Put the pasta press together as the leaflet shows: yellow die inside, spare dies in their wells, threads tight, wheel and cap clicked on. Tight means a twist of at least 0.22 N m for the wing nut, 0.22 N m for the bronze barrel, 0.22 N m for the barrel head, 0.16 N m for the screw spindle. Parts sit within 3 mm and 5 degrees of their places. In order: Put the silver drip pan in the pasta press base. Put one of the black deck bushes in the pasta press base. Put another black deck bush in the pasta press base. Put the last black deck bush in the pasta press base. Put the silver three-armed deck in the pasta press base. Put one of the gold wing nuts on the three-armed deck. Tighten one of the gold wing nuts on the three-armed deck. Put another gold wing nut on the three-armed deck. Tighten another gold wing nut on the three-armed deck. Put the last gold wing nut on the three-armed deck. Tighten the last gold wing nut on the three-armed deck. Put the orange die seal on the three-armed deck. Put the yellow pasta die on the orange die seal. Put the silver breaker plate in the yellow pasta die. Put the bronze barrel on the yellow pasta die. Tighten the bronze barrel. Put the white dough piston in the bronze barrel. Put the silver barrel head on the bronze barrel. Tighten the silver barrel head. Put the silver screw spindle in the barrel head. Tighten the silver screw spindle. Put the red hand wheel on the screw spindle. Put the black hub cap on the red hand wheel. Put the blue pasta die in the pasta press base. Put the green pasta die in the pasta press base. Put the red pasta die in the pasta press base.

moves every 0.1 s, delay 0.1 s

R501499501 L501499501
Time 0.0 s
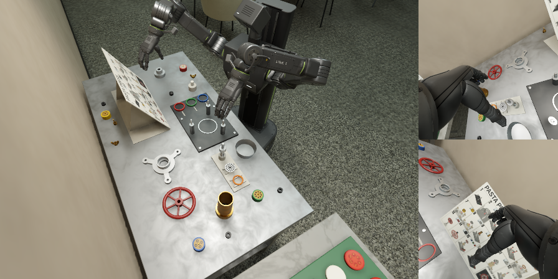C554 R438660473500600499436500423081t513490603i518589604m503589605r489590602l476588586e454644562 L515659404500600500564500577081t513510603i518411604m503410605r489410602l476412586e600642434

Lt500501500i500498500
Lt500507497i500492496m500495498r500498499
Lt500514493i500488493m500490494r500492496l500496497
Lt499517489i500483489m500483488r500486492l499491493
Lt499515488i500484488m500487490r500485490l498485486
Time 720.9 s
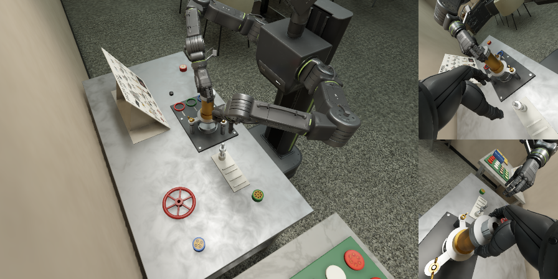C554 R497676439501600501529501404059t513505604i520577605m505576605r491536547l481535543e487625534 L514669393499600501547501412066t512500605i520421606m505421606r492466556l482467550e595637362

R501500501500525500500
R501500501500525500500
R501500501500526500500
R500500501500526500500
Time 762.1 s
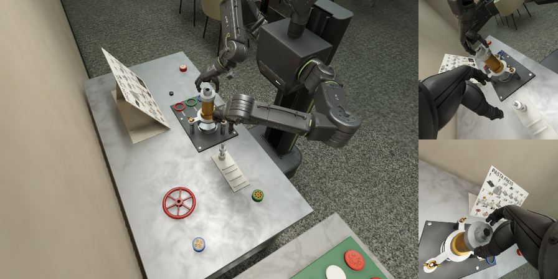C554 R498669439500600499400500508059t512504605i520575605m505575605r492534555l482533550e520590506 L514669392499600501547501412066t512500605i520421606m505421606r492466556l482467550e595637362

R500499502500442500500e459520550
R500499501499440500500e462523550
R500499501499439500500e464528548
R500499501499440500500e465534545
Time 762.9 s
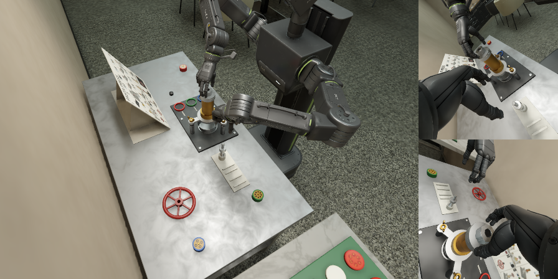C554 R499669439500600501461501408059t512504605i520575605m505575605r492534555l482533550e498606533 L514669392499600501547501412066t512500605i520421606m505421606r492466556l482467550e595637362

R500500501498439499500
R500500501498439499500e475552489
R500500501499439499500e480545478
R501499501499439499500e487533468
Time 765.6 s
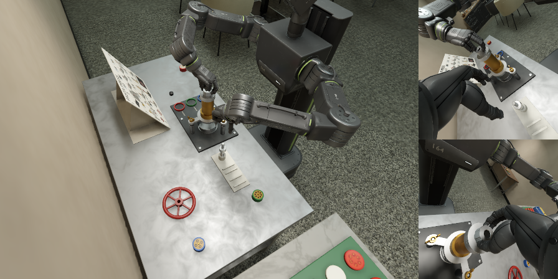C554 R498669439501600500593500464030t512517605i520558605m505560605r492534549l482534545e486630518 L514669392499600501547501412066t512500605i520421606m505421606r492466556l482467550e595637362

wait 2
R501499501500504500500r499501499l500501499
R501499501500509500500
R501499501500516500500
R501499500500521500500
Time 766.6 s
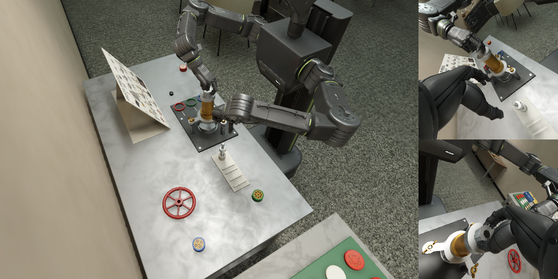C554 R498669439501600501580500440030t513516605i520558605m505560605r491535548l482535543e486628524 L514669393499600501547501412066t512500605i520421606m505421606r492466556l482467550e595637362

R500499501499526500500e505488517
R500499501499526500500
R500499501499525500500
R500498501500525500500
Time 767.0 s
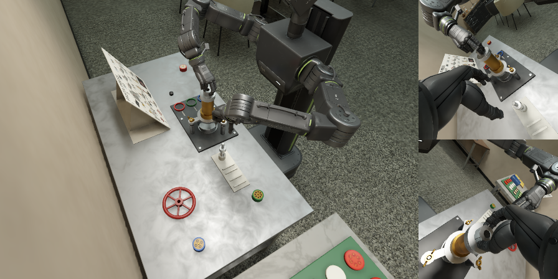C554 R498669439501600500557500418030t513516605i520558605m505560605r492535547l482535543e488623531 L514669392499600501547501412066t512500605i520421606m505421606r492466556l482467550e595637362

R500499501500525500500
R500499501500526500500e511477509
R500499502500526500500e514474507
R500499502500526500500
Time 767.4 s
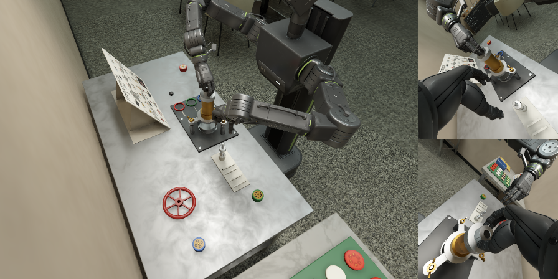C554 R498669439501600500536500407030t513516605i520558605m505560605r492535547l482535543e490619534 L514669392499600501547501412066t512500605i520421606m505421606r492466556l482467550e595637362

R500499502500526500500
R500499502500526500500
R500499502500526501500
R500498502500526501500
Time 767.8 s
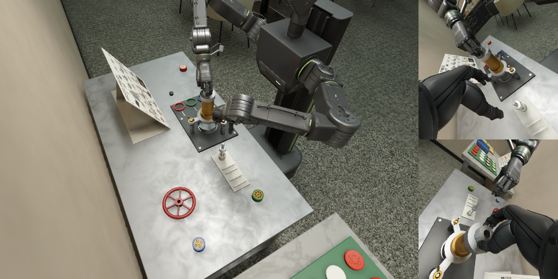C554 R498669439501600500505500400030t513517605i520558605m505560605r492535547l482535543e497607535 L514669392499600501547501412066t512500605i520421606m505421606r492466556l482467550e595637362

R500499502500526501500e521474493
R500498503500526500500e515482493
R500499503500526500500e509489494
R500499502500526500500e506493493
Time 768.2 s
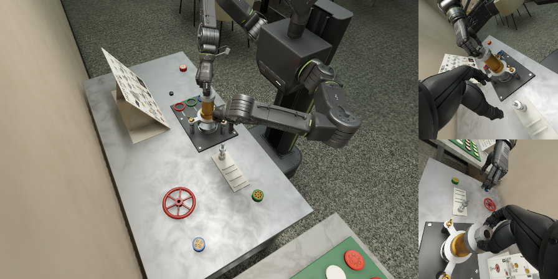C554 R498669439501600500480500402030t513517605i520558605m505560606r492535547l482535543e502601533 L514669392499600501547501412066t512500605i520421606m505421606r492466556l482467550e595637362

R500499502500526501500e505495491
R500499502500526501500e503497490
R500499502500526501500e503497488
R501499502500526500500
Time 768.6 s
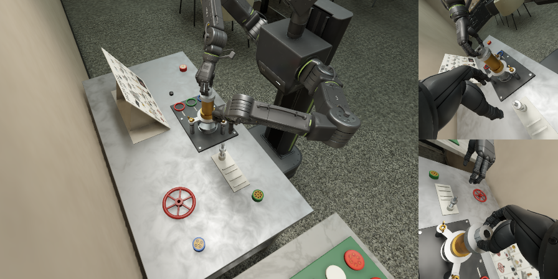C554 R498669439501600499453500411030t513517605i520559605m505560606r492535547l482535543e504599531 L514669392499600501547501412066t512500605i520421606m505421606r492466556l482467550e595637362

R501499502500526500500
R501499502501526500500
R500499503501526501500
R500499503501526501500
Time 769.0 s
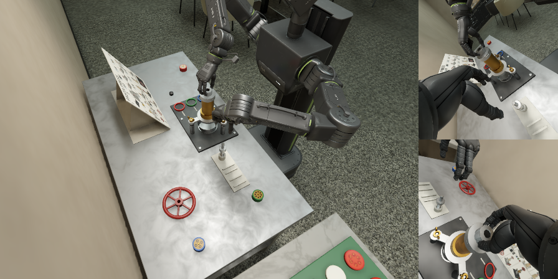C554 R498669439501600499431500428030t511517604i520558605m506561606r492535547l482535543e507596526 L514669392499600501547501412066t512500605i520421606m505421606r492466556l482467550e595637362

R500499503500526501500m499483493r500501499
R500499504500526500500e516490478
R500499504500522500500t508526492
R500499504501517500500
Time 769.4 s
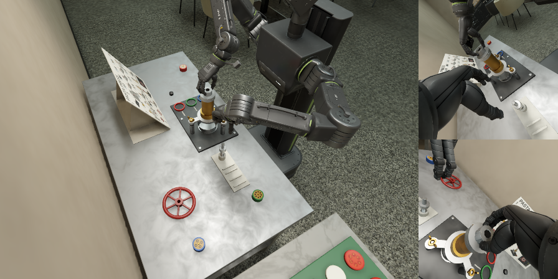C554 R498669438500600499414499449030t508518604i521558605m506561606r492536547l482535543e511593520 L514669392499600501547501412066t512500605i520421606m505421606r492466556l482467550e595637362

R500499502500495500500t511526492
hold
hold
Rt511527491
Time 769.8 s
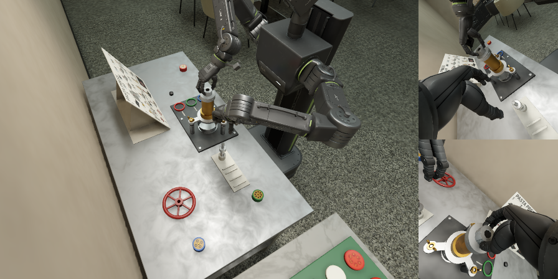C554 R498669438500600498412499452030t509517604i521558605m505560605r492536547l482535543e511593520 L514669392499600501547501412066t512500605i520421606m505421606r492466556l482467550e595637362

R501499502
hold
R501499502500501500500
R501499502500502500500
R501499502500504500500
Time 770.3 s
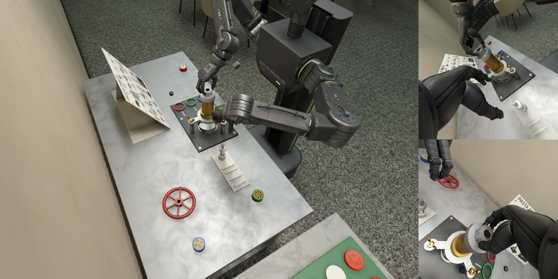C554 R498669439500600498413499450030t510517604i521558605m505560605r492536547l482535543e511593520 L514669392499600501547501412066t512500605i520421606m505421606r492466556l482467550e595637362

R501499502500505500500
R501499502500505500500t511527491i497486496
R501499502500505500500
R501499502500506500500
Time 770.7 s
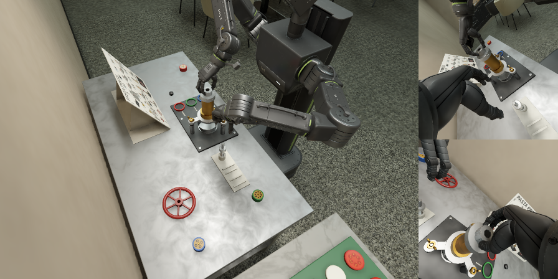C554 R498669438500600498412499453030t510517604i521558605m505561605r492536547l482535543e512593519 L514669392499600501547501412066t512500605i520421606m505421606r492466556l482467550e595637362

R501499501500506500500
R501499502500499500500
Rt513527491i497485496
hold
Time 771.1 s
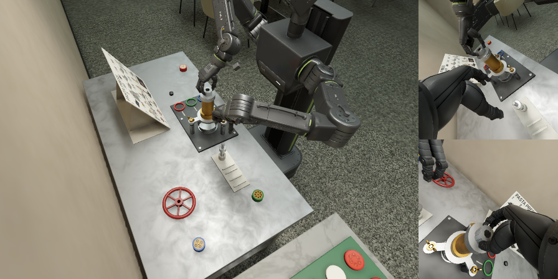C554 R498669438500600498410499456030t510517604i521558605m505561605r492536547l482535543e512592518 L514669392499600501547501412066t512500605i520421606m505421606r492466556l482467550e595637362

hold
R501499501500501500500
Rt510522494i497488497m500487496
Rt504509499i499495499m500495499
Rt500499500i500501500m500501500
Ri500501500
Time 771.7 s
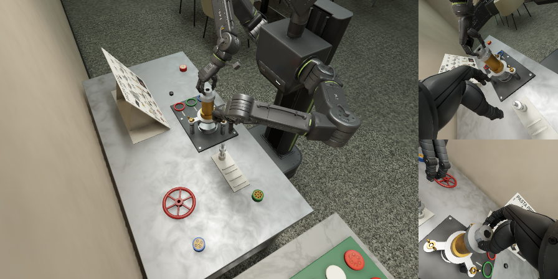C554 R498669438500600498411499454032t510516605i521559606m505562606r492536547l482535543e512593519 L514669392499600501547501412066t512500605i520421606m505421606r492466556l482467550e595637362

Rt501499500i500502500m500501500
Rt501498500i500502500m500502500
Rt501495500i500506500m500504500r500500501l500500501
Rt502491499i499511499m500511499r500499503l500498502
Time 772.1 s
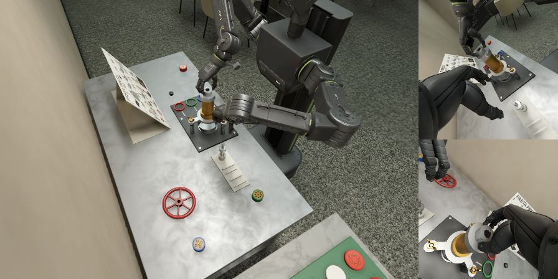C554 R498669438500600498411499454036t511514604i521562606m505564606r492536547l482535543e512593519 L514669392499600501547501412066t512500605i520421606m505421606r492466556l482467550e595637362

Rt501491500i499512500r500497504l501497503
Rt501494500i499508500r500498505l500499503
Rm500502500r500499503l500500502
Rr500500502l500500502
